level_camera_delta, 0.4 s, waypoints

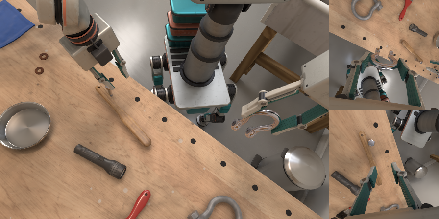R -73 538 323, 27 96 3, 73 -22 65, 40. L 255 414 169, -34 94 -5, -90 -31 31, 72. Camera 715, 10 91 40, 99 -11 0

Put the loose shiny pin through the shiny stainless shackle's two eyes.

R463550532501529531500 L499499500517453503490
